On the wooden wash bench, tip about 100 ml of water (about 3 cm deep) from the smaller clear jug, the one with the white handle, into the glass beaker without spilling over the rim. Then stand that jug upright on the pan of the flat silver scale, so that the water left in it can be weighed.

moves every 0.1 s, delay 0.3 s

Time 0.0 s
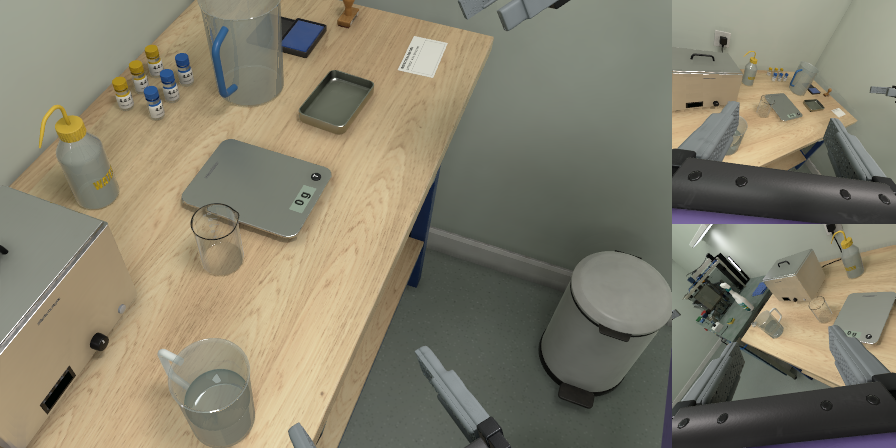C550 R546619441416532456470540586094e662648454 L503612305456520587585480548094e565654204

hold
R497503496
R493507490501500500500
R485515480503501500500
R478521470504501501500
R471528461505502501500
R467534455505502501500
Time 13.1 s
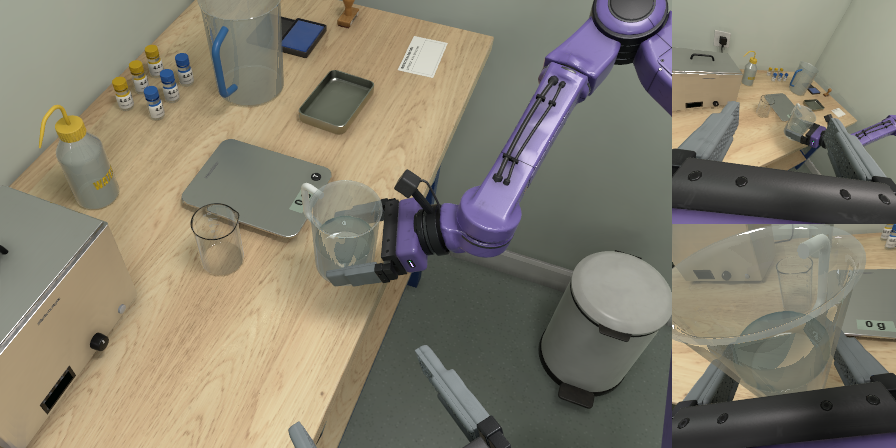C550 R499685402410541516514491599092e598628446 L503612305456520587585480548094e565654204

R454502550515508496500
R452503546515506496500
R451503543515506496500
R455502538514504496500
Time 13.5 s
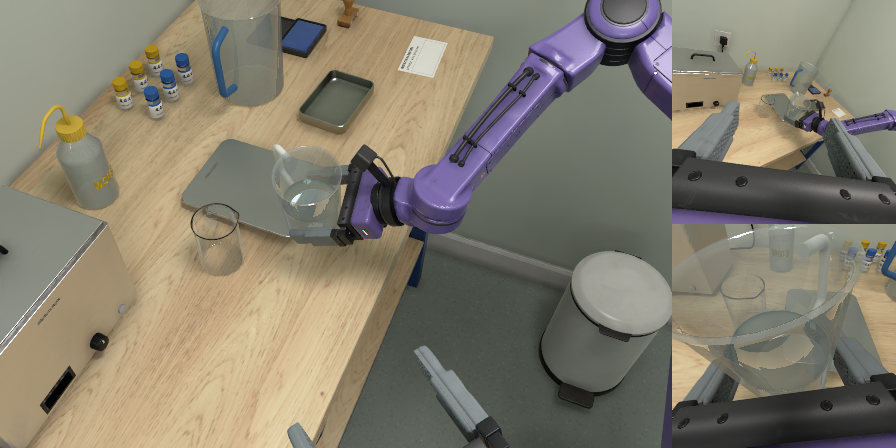C550 R484686420414540533524474594092e592627441 L503612305456521587585480548094e565654204

R461502532512504496500
R469500524509503497500
R477500518507502498500
R486499510
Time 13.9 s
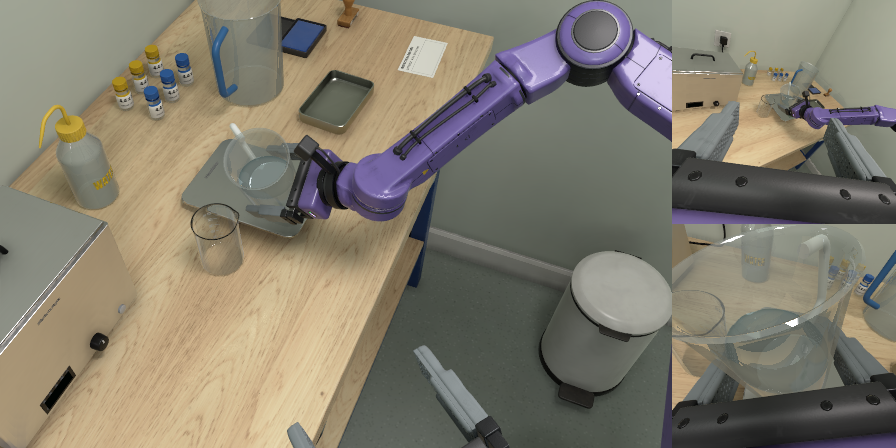C550 R468687433419538544527458587092e582631433 L503612305456521587585480548094e565654204

R494499504503500500500
R499499501
hold
hold
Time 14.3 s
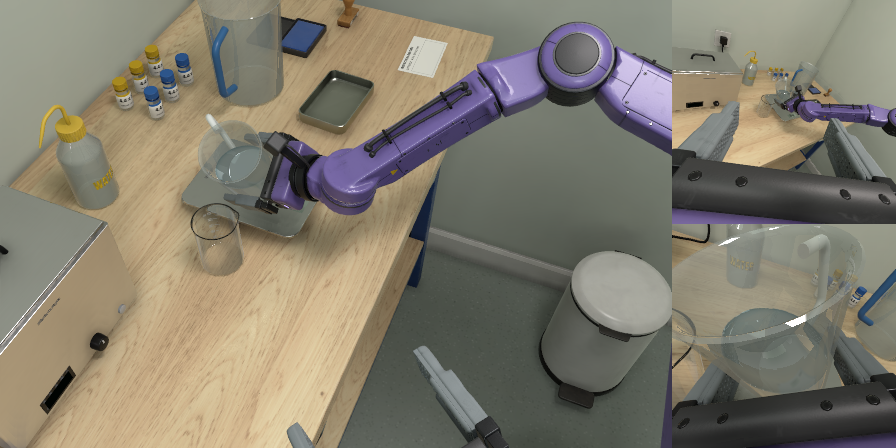C550 R462687437420536548528453583092e578634429 L503612305456521587585480548094e565654204

R500498500505500498500
R500498500511500496500
R500497500515500495500
R501497500516500494500
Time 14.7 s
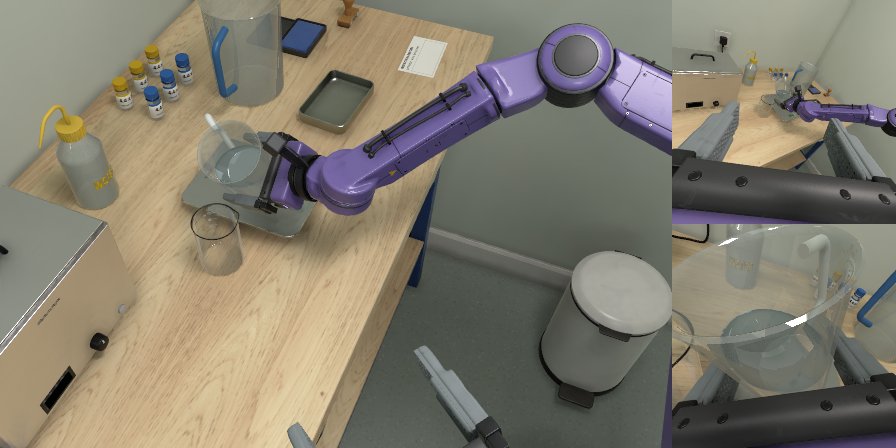C550 R462687438420536548528451583092e578634428 L503612305456521587585480548094e565654204

R501496500517500494500
R501495501517500494500
R501494501517500494500
R501491501516500495500
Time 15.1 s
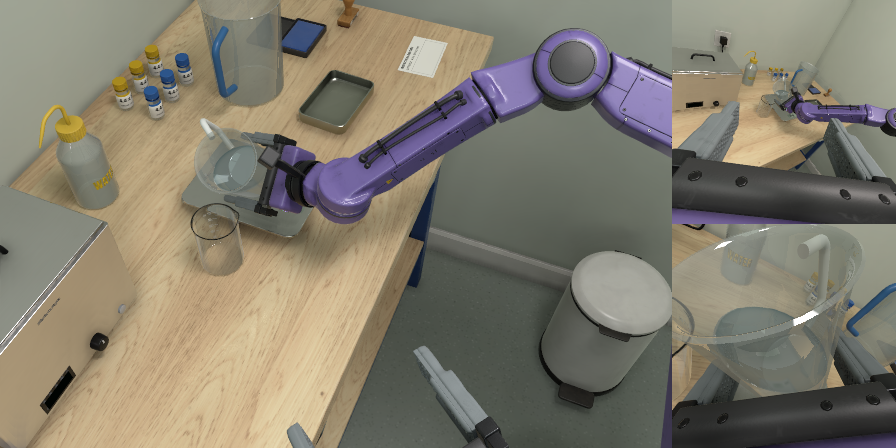C550 R461687437422532554524435572092e575632424 L503612305456520587585480548094e565654204

R501491501514500495500
R501491500511500496500
R501491501509501497500
R501491500507500498500
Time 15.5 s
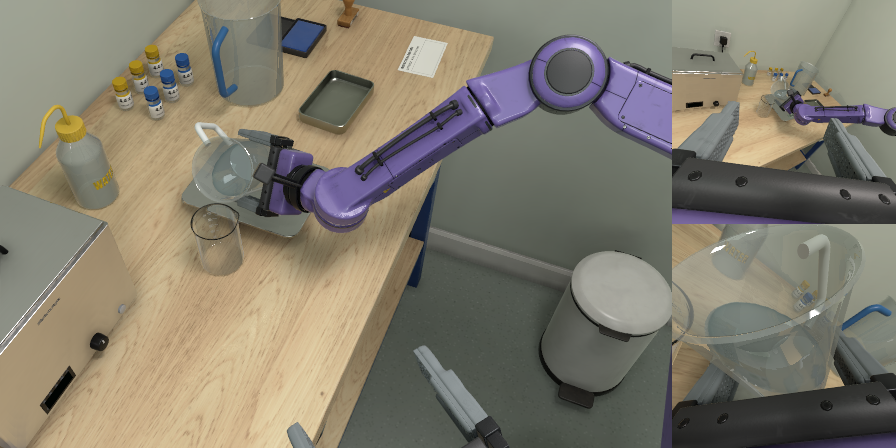C550 R461685437424526560519421558092e573631420 L503612305456521587585480548094e565654204

R500492500507500498500
R501492501506500498500
R501493501506500498500
R501493501505500498500
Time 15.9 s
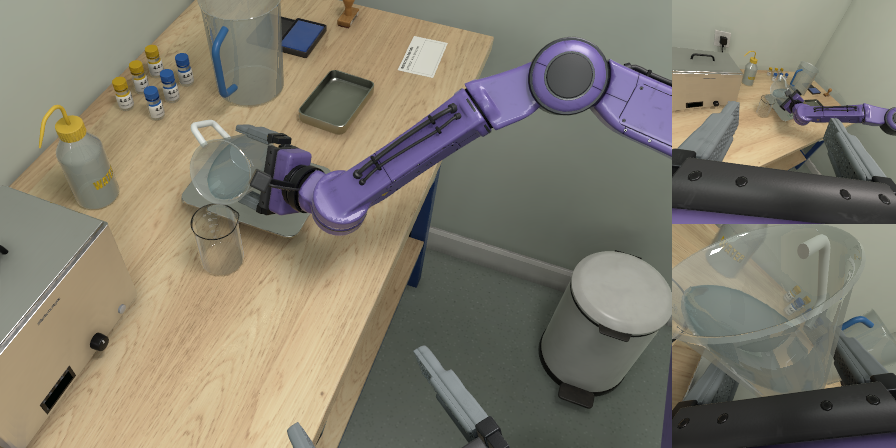C550 R461682437425522562517415550092e572630418 L503612305456521587585480548094e565654204

R501494500505500498500
R501494500505500499500
R501495500505500499500
R501495500504500499500
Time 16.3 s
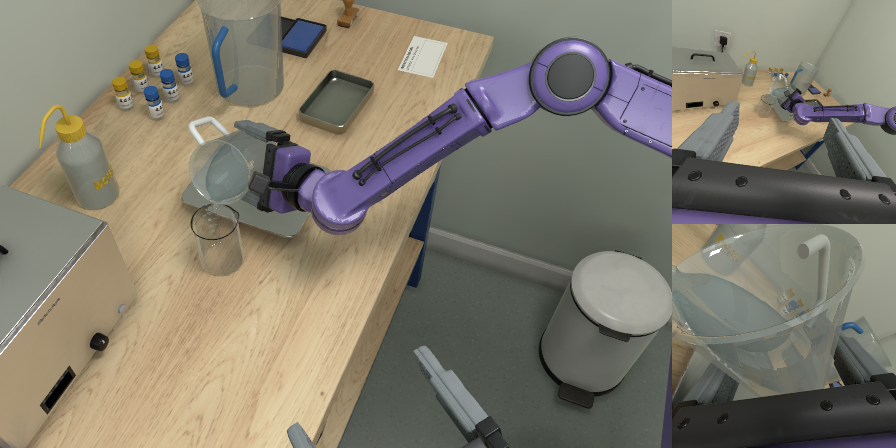C550 R461680437425520564514412545092e572629417 L503612305456521587585480548094e565654204

R500495500504500499500
R500495499503500499500
R500496499503500499500
R501496499503500499500
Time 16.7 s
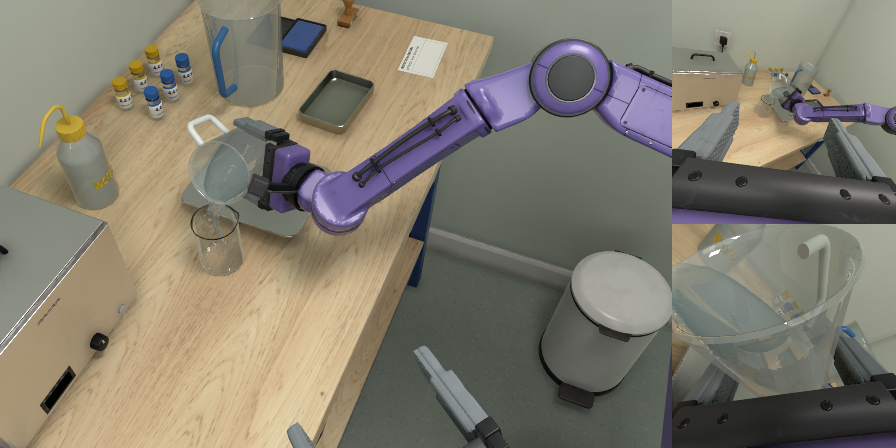C550 R461679437426518565513409540092e571628416 L503612305456521587585480548094e565654204

R501496499503500499500
R501496499503500499500
R501496500
R501497500502500500500
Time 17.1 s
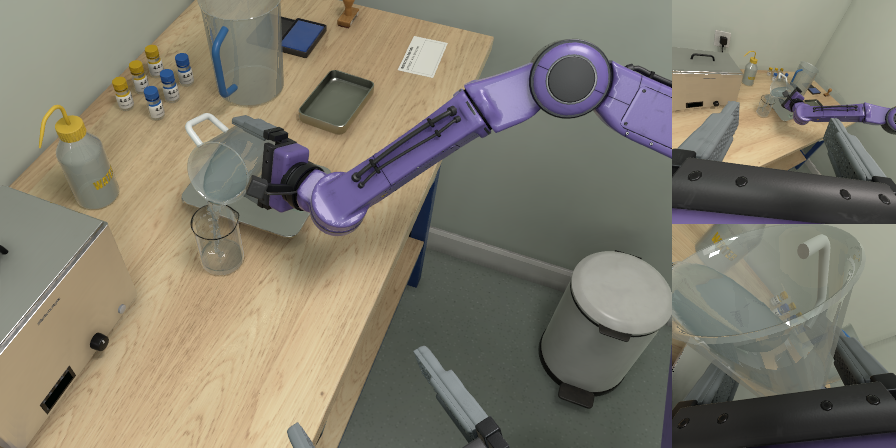C550 R461678437426516565512408536092e571627415 L503612305456520587585480548094e565654204

hold
R500498499501500500500
hold
hold
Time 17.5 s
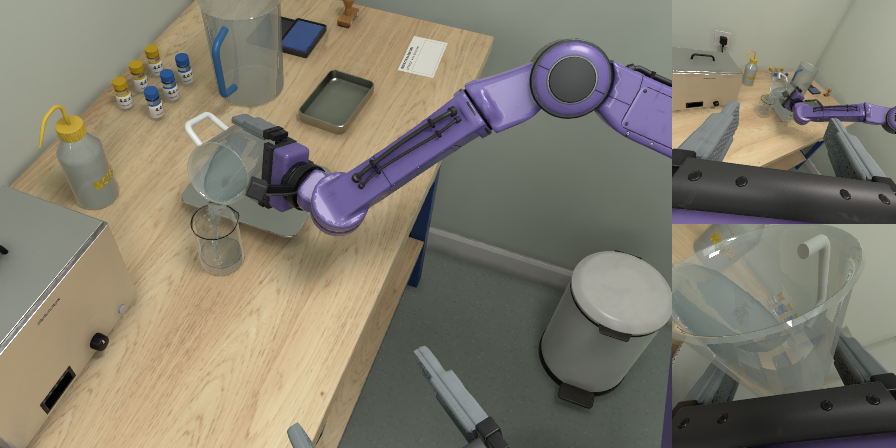C550 R461677437426515566511407534092e571627414 L503612305456520587585480548094e565654204

R501499500
hold
hold
hold
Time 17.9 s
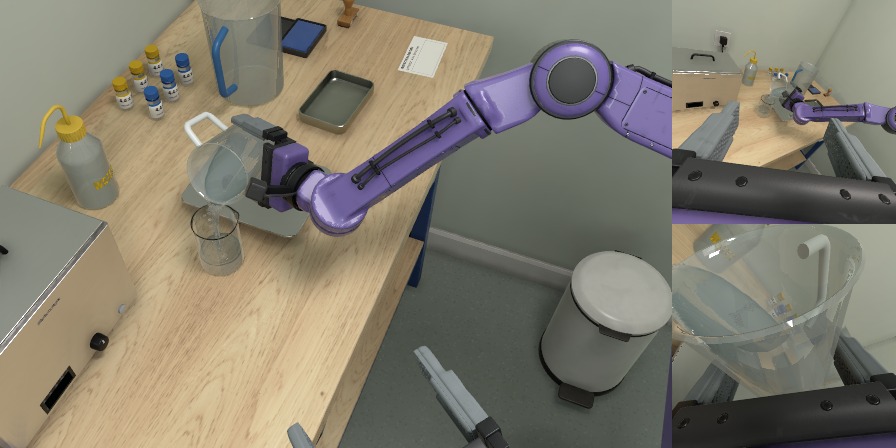C550 R461677436426515566511407534092e571627414 L503612305456520587585480548094e565654204

R500501500498500501500
R500503500495500502500
R500508500491500503500
R501511500487500505500
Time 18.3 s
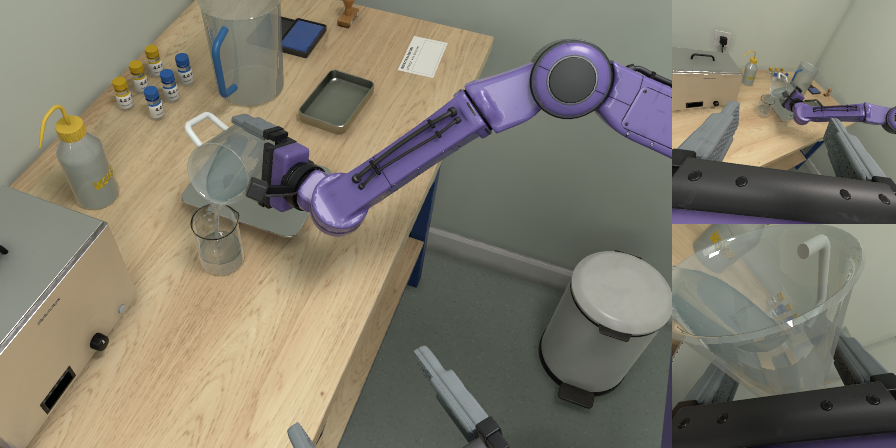C550 R461677436426515566511407534092e571627414 L503612305456520587585480548094e565654204

R501515500484500506500
R500516499482500507500
R500515499481500507500
R499513498480500508500
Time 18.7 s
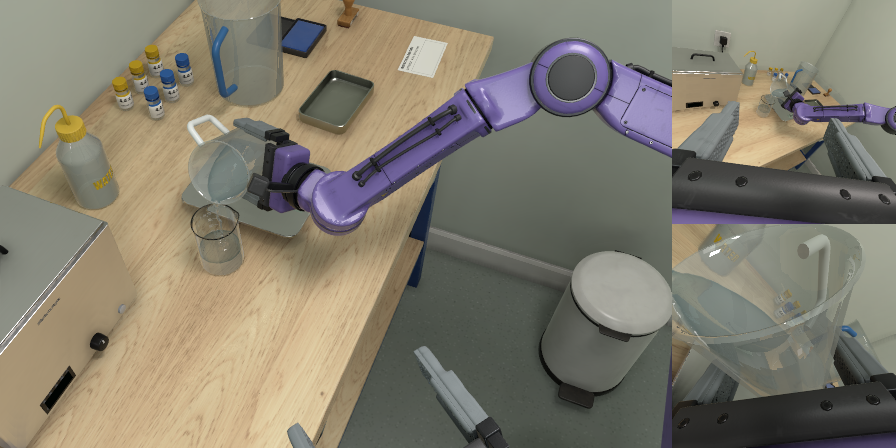C550 R461681437425521563515413547092e572629417 L503612305456520587585480548094e565654204

R500509499480500508500
R500505500479500508500
R501503500480500507500
R502502501480500507500
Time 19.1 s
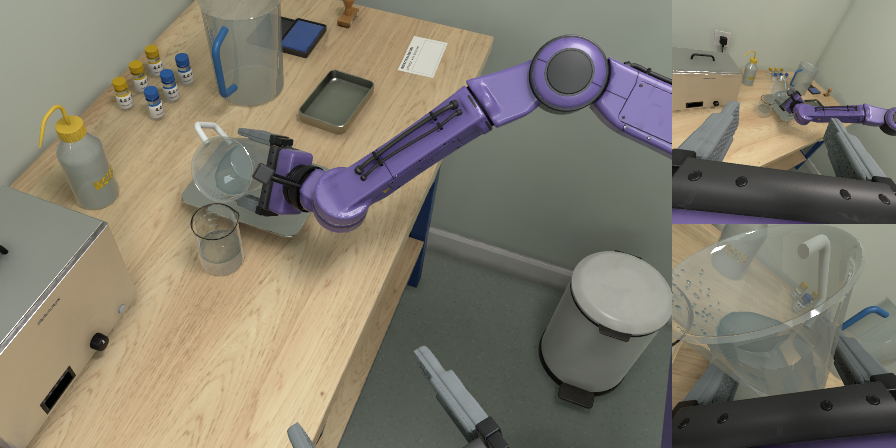C550 R461686437423528558522428565092e574632422 L503612305456520587585480548094e565654204

R502501501484500506500
R501501501488500505500
hold
R500500500497499501500
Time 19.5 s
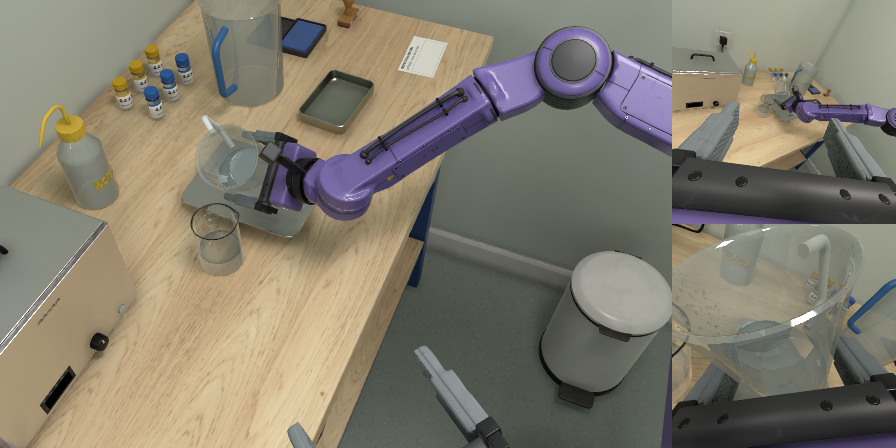C550 R462687438421535550527447580092e577633428 L503612305456520587585480548094e565654204

hold
hold
hold
hold
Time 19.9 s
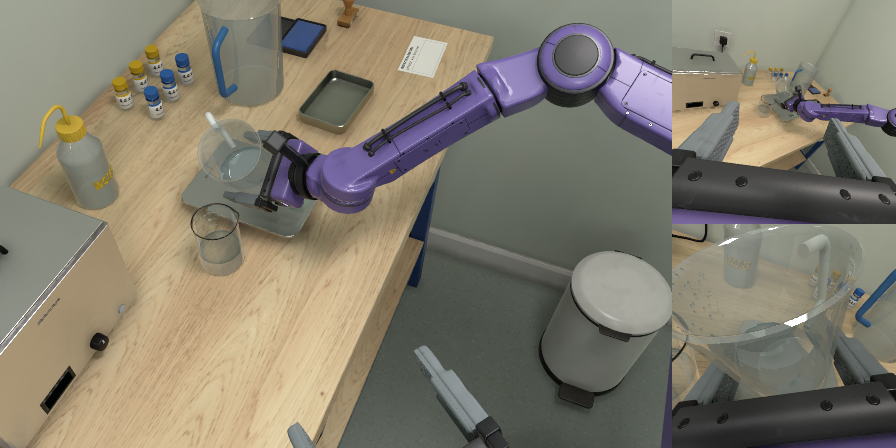C550 R462687439420536548528452583092e578634429 L503612305456520587585480548094e565654204

hold
hold
hold
hold
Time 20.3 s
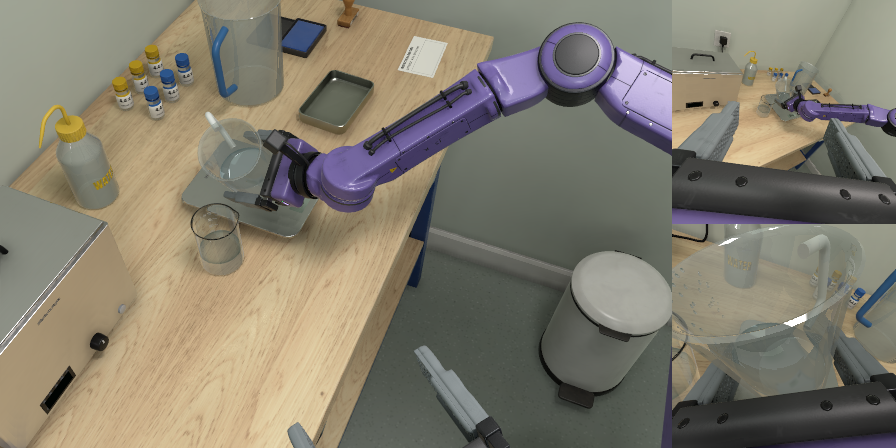C550 R462687439420536547528452583092e578634429 L503612305456520587585480548094e565654204

R501499501498500501500
R500499502495500502500
R500500505490500504500
R499501508487500505500
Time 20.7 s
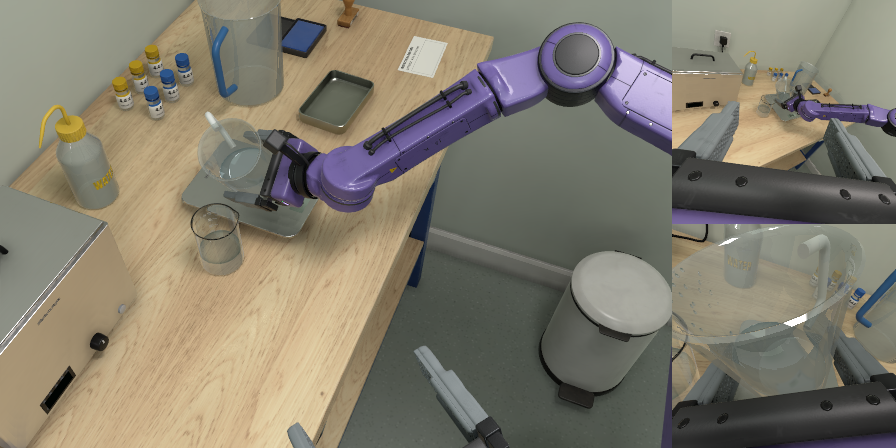C550 R462687439420536547528453584092e578634429 L503612305456520587585480548094e565654204

R498503512483500507500
R497505515481500507500
R497508516480500508500
R497509517481500507500
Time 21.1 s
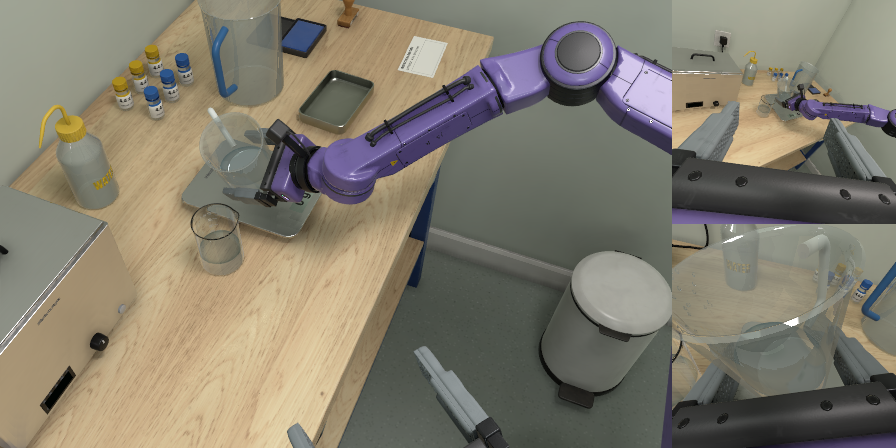C550 R461688441418539542530466589092e581636433 L503612305456520587585480548094e565654204

R498509513483500507500
R499509509486500505500
R500510504491500504500
R500510501495500502500
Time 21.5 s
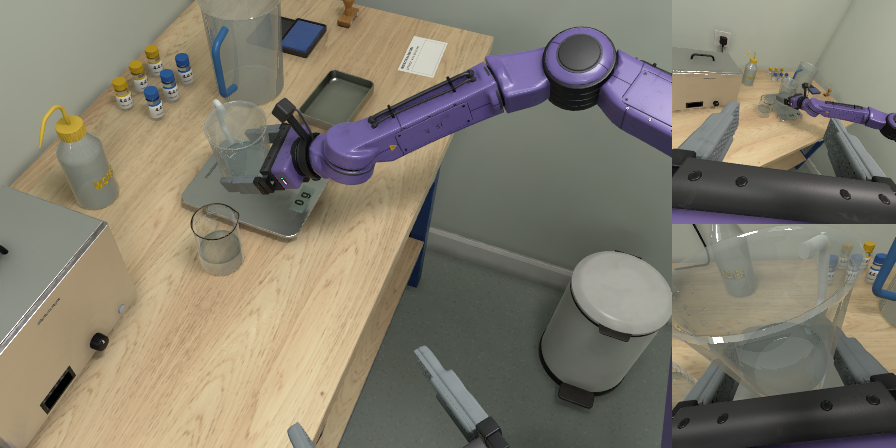C550 R460692447415541533532490594092e584642437 L503612305456521587585480548094e565654204

R500511500
R499508500
hold
R500502499
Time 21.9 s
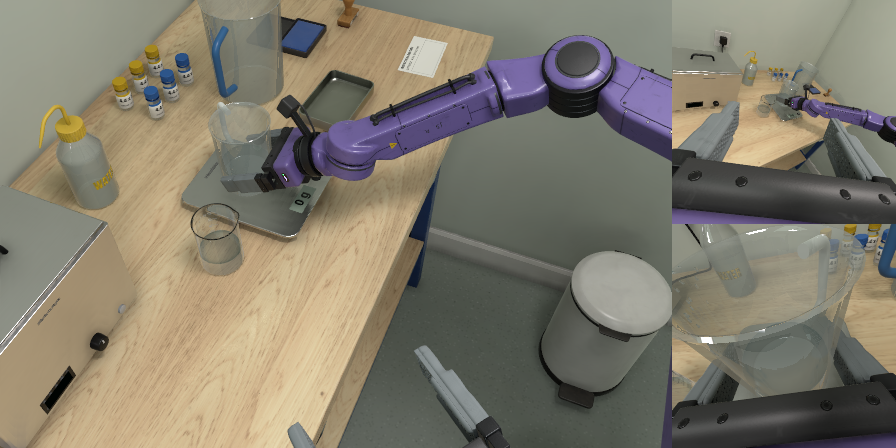C550 R460696449414541530532499595092e584645437 L503612305456521587585480548094e565654204

hold
hold
R501500500500500500514
hold
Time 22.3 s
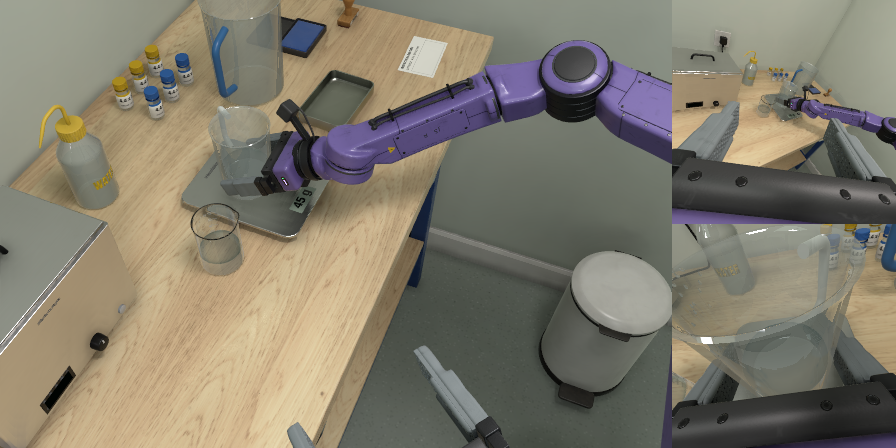C550 R460697449414541530532499595092e584647437 L503612305456520587585480548094e565654204

R504500499
R511501496
R520499493
R529497490
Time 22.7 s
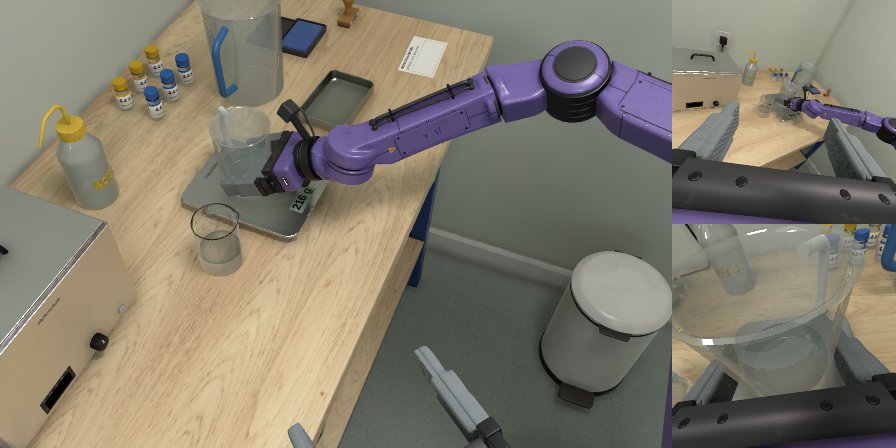C550 R460697448414541530532499595094e584647437 L503612305456520587585480548094e565654204

R536489487
R540479485
R539470486
R535467487
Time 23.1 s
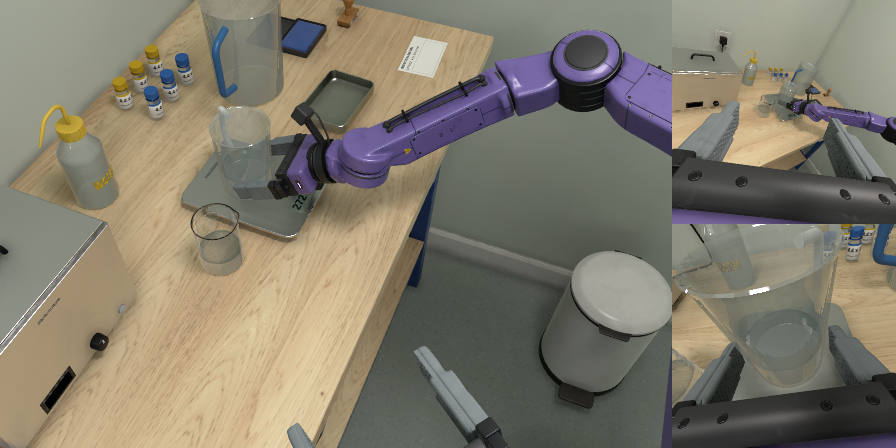C550 R469696445414541530532499595094e591644443 L503612305456520587585480548094e565654204

R528471489
R520478492
R512486495
R506493498
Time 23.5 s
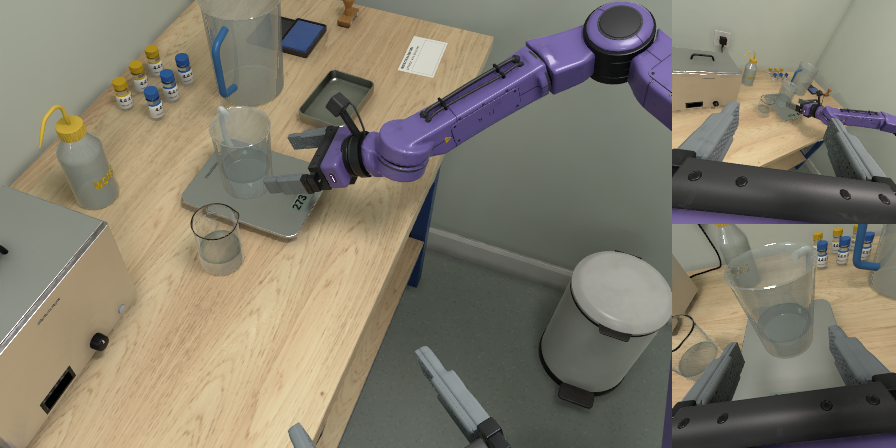C550 R481686441413540530532499595094e601637449 L503612305456520587585480548094e565654204

hold
hold
hold
hold
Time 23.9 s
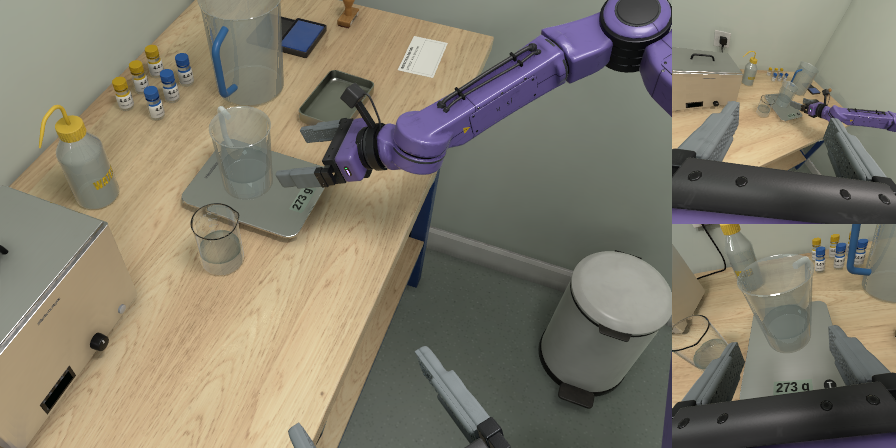C550 R484682440414541530532499595094e604635451 L503612305456520587585480548094e565654204

hold
hold
hold
hold
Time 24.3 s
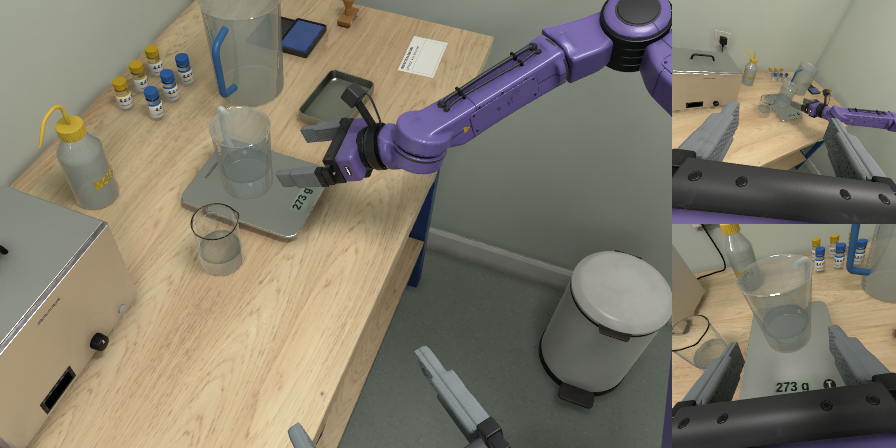C550 R484682440414541530532499595094e604635451 L503612305456520587585480548094e565654204

hold
hold
hold
hold
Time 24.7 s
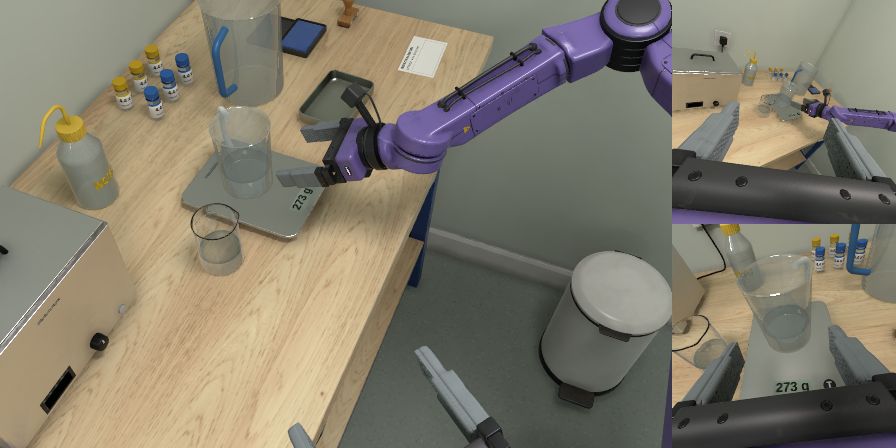C550 R484682440414541530532499595094e604635451 L503612305456520587585480548094e565654204

hold
hold
hold
hold
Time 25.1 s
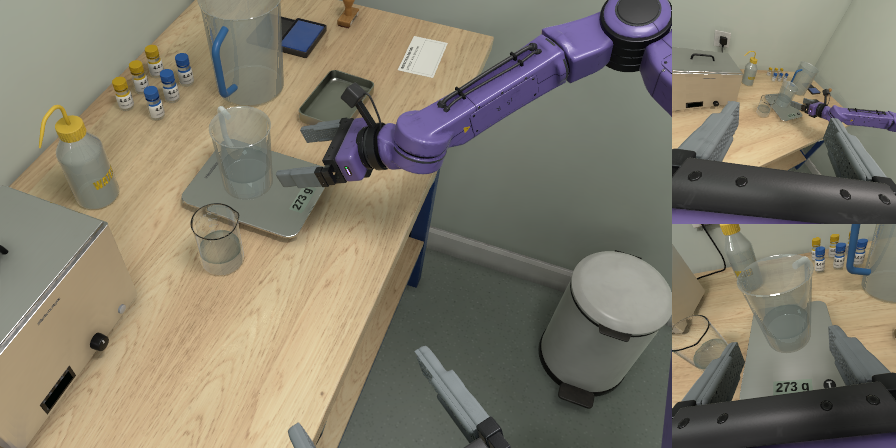C550 R484682440414541530532499595094e604635451 L503612305456520587585480548094e565654204

hold
hold
hold
hold
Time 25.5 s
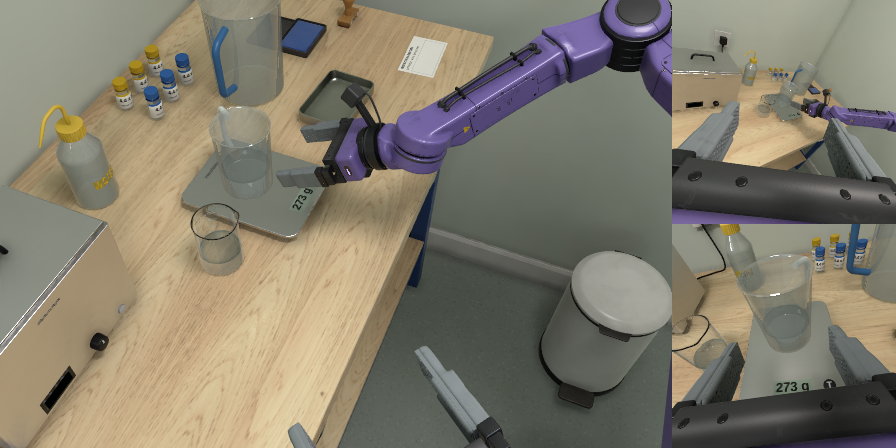C550 R484682440414541530532499595094e604635451 L503612305456520587585480548094e565654204

done
